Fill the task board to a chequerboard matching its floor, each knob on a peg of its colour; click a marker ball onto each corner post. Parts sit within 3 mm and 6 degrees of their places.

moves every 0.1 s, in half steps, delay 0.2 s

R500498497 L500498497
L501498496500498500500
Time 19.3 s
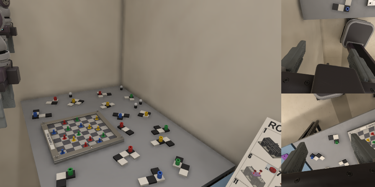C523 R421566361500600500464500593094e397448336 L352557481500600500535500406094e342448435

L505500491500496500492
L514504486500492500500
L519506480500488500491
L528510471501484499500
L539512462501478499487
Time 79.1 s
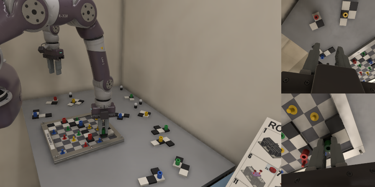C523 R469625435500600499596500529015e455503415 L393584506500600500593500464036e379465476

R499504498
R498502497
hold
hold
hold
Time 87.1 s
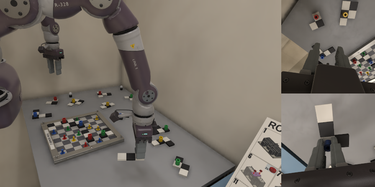C523 R504612386500600500491500600015e476491377 L393584506500600500593500464036e379465476

R412500520501536502500
R412500520499536503500
R414500518499534503500
R413498521500534500500
R412496522500536500500
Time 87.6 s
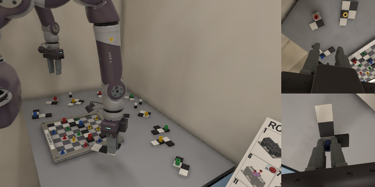C523 R481612392500600500525500597015e468486385 L393584506500600500593500464036e379465476

R413496521501536502500e433496522 Le501500502
R413498521501536502500
R416498522501534502500
R419498520501532502500
R428502519502528503500
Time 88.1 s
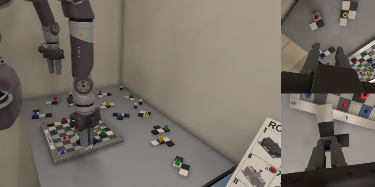C523 R457612398501600500556500583015e450485392 L393584506500600500593500464036e379465476

R436504519502526503500
R443508516501524502500
R453514512501520502500
R461522509501516502500
R471526507501512502500
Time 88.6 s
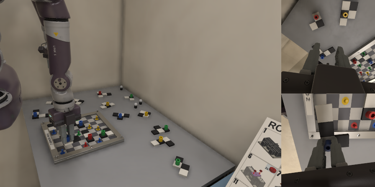C523 R440614403500600500575500566015e435488395 L393584506500600500593500464036e379465476

R483524504503508501500
R493520500
R496514498
R499508498
R499502498
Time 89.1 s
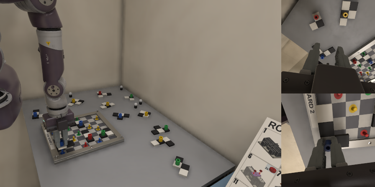C523 R436621404500600501579500562015e432494395 L393584506500600500593500464036e379465476

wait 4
R501500497
hold
hold
hold
R501500497
R503500498500498500500
R502502499
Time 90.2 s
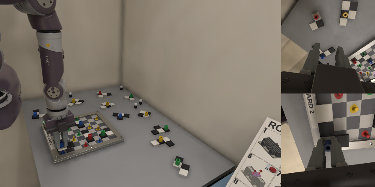C523 R436621404500600501579500562015e432495395 L393584506500600500593500464036e379465476

R501504497
R501506497
R500506500
R499506498
R499506498
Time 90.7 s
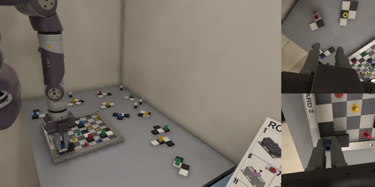C523 R436623404500600501578500562015e432496395 L393584506500600500593500464036e379465476

R501506497
R501504497
hold
hold
R501500497
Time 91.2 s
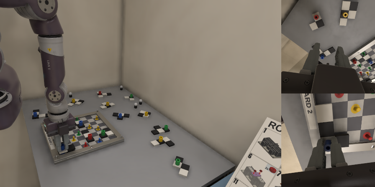C523 R436624404500600501578500562015e432498395 L393584506500600500593500464036e379465476

R499502496
R498504497
R498506497
R499508498
R499506498
R499504498
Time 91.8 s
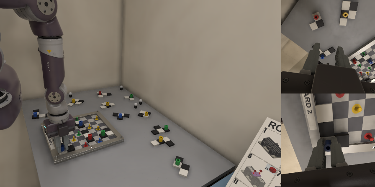C523 R436626403500600501578500562015e432500395 L393584506500600500593500464036e379465476

hold
hold
hold
R499500498
R499502498500500500518
hold
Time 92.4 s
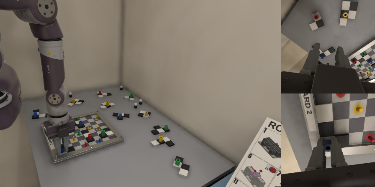C523 R436627403500600501578500562015e432501395 L393584506500600500593500464036e379465476

hold
hold
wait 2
R501492497
R501484497
R499474498
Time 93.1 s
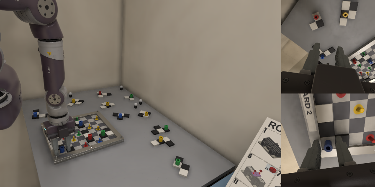C523 R436627403500600500578500562033e432500395 L393584506500600500593500464036e379465476

R499466498
R502454496500496500500
R508448494500488500500
R517452493500478500500
R526462495498470501500
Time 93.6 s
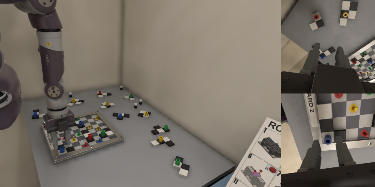C523 R436619403500600501577500563033e432492394 L393584506500600500593500464036e379465476

R532470493498466501500
R535476491500466500500
R536482493499464498500
R533488492499464498500
R533490492500464500500
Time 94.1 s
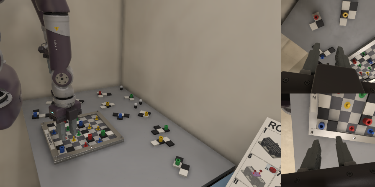C523 R445608402499600501554499584033e440481393 L393584506500600500593500464036e379465476

R532492491500464500500
R532496491499464498500
R532498491499466498500
R533500492499466498500
R535500491499466498500
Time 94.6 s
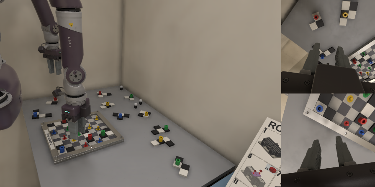C523 R454606401499600501525500597033e447480393 L393584506500600500593500464036e379465476

R534500490500464500500e521504488 Le501500502
R531500489502464499500
R529498490501466497500
R532498491500466500500
R535500491500466500500
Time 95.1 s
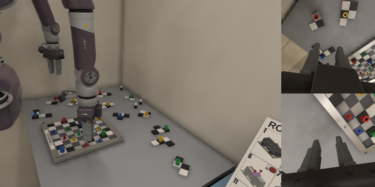C523 R464606399500600500487500599033e455480390 L393584506500600500593500464036e379465476

R536500493500464500500
R535500491499464498500
R535498491501466497500
R535496491502466499500
R533496492500466500500
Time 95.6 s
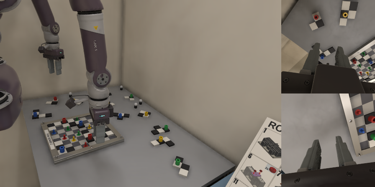C523 R474606397499600500455500589033e460481387 L393584506500600500593500464036e379465476

R533498492499464498500
R533500492499464498500
R533500492500466500500
R532498491500466500500
R532498491501464497500
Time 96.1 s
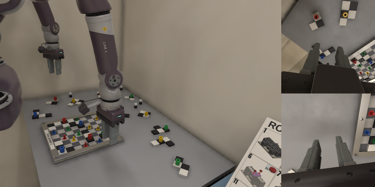C523 R484606395499600500427500568033e464483384 L393584506500600500593500464036e379465476

R532500493501466497500
R530498495500466500500
R530498495500464500500
R533498495499464498500
R534496494499466498500
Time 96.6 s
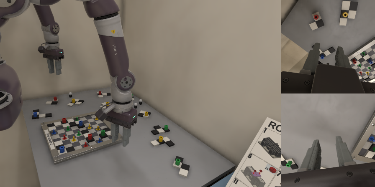C523 R492606394500600500410500543033e467485382 L393584506500600500593500464036e379465476

R533498492500466500500
R533498492502466499500
R533498492502466499500
R534498494499464498500
R533498495499464498500
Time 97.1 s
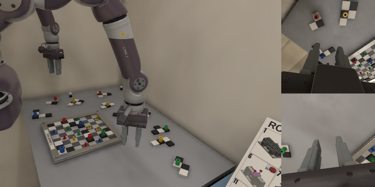C523 R502606392500600500400500510033e471487380 L393584506500600500593500464036e379465476

R533498495500466500500
R531500492500466500500
R532500491502466499500
R533498492501466497500
R531500492499464498500
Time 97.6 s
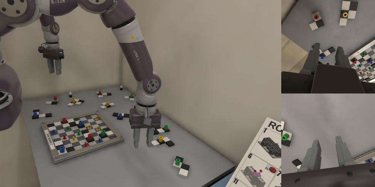C523 R513606391499600500404499472033e475492377 L393584506500600500593500464036e379465476

R531500492500466500500
R529500493502470499500
R524500493501472497500
R523498495499476498500
R517496496500480500500
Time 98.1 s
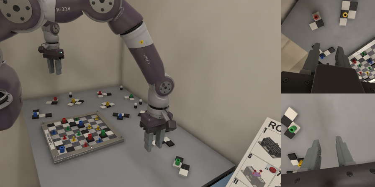C523 R522606389500600500418500443033e479496376 L393584506500600500593500464036e379465476

R512496497502486499500
R508498497500490500500
R504500499500494500500
R502500499
hold
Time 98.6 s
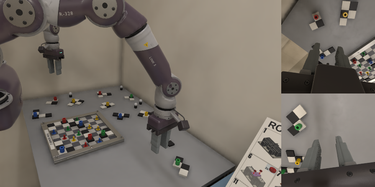C523 R526606388499600500428500431033e480498375 L393584506500600500593500464036e379465476

hold
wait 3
R498496501
hold
R497498499
hold
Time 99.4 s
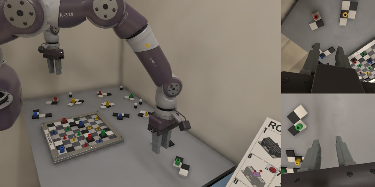C523 R526606388500600500428500431033e480498375 L393584506500600500593500464036e379465476

hold
L497502499500500500503e506498513
L495508503
L493520507500500500495
L491528511
L488536518
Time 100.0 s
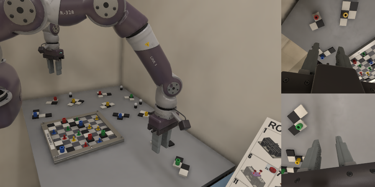C523 R526606388500600500428500431033e480497375 L393586506500600500593500464037e380466479

L485544522
L480554525
L477562530
L475570528
L478572522
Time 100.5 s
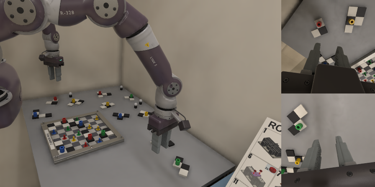C523 R526606388500600500428500431033e480497375 L389599512500600499593500464034e380478491

L482566517
L486554512
L490544507
L495534503
L497524502
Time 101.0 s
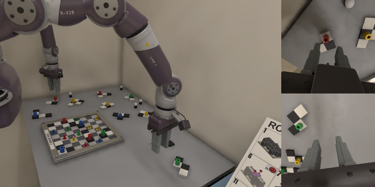C523 R526606388500600500428500431033e480497375 L384617518500600499593500464034e379493501

L498516501
hold
L499500498
hold
hold
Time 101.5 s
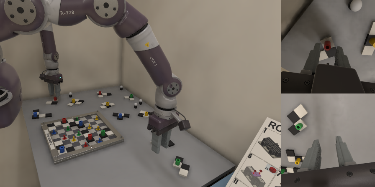C523 R526606388500600500428500431033e480497375 L384622519500600500593500464034e379497502

L499502498
L499506498
L499512498
L499518498
L499518498
L498518497
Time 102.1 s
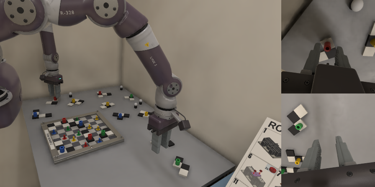C523 R526606388500600500428500431033e480497375 L384624518500600500593500464034e379499503

L499514498
L499508498
L499502498
hold
L497498499500500500466
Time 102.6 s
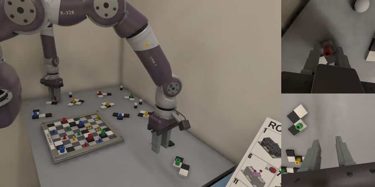C523 R526606388500600500428500431033e480497375 L384629518500600500593500464034e380503504

hold
hold
hold
hold
hold
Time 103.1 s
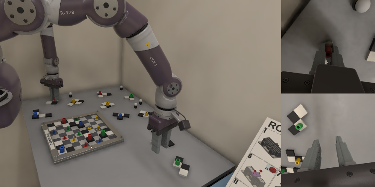C523 R526606388500600500428500431033e480497375 L383629519500600500593500464016e379503504

hold
hold
L500500500
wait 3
L500494500
L498488501
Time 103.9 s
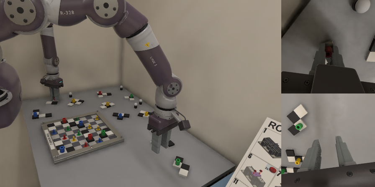C523 R526606388500600500428500431033e480497375 L384629519500600500593500464016e379503504

L497476499
L498464497
L501456490500502500500
L504450481500506500500
L515450464500512500500
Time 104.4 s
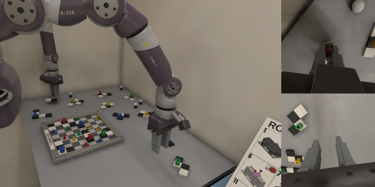C523 R526606388500600500428500431033e480497375 L384622518500600500593500463016e379496502

L525454447498518501500
L532466433498524501500
L535478426497528499500
Re500504500 L535490419499530498500e548484471
L536498414500530500500e557494470
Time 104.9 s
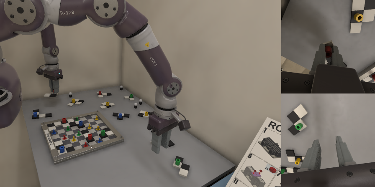C523 R526606388500600500428500431033e480497375 L390612506500600501586500449016e384486494

L540500416498530501500
L544498421498530501500
L545498420499530498500
L546502417499530498500
L545504420499530498500
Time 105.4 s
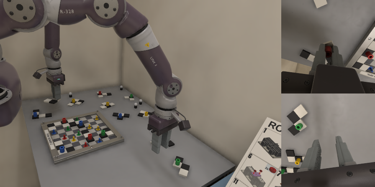C523 R526606388500600500428500431033e480497375 L402611483499600500568501427016e399484483

L541502420497530499500
L538500420497530499500
L534500418499530498500
L534500418499528498500
L536500416497528499500
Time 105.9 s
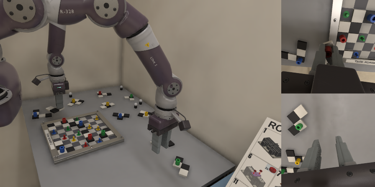C523 R526606388500600500428500431033e480497375 L414611461499600501545501410016e414484463

L536498421497528499500
L536496428497528499500
L535500436497526499500
L530504444499522498500
L526510452499518498500
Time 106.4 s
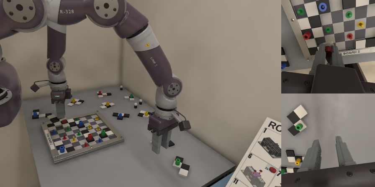C523 R526606388500600500428500431033e480497375 L425611438499600501517501402015e421484437

L523514459499516498500
L518520469500512500500
L512526478500510500500
L507524488
L499520496
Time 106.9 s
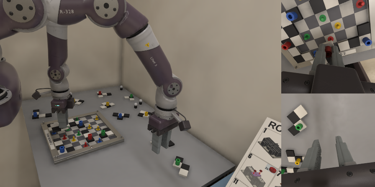C523 R526606388500600500428500431033e480497375 L430616427499600501503501400015e425490427

L497514499
L498508501
L497504499
hold
hold
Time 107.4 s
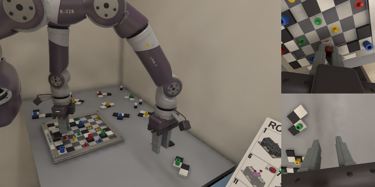C523 R526606388500600500428500431033e480497375 L431620427500600501503501400015e426493426

L498498501
hold
hold
L497498502
hold
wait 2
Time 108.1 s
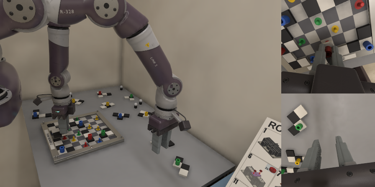C523 R526606388500600500428500431033e480497375 L431620427500600501503501400015e426493427

L496500501
L494502502
L494504502
L496504501
L497506499
L498508501
L498508501
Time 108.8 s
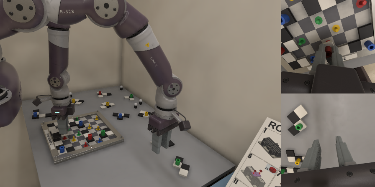C523 R526606388500600500428500431033e480497375 L430622427500600501503501400015e427495427

L498506501
L497506499
L496504501
hold
hold
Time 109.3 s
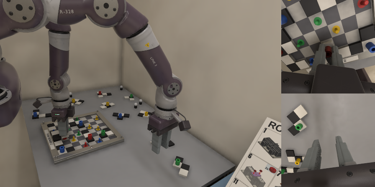C523 R526606388500600500428500431033e480497375 L430624427500600501503501400015e428497426

L497500499
L496502498
L496504498
L496506501
L496506501
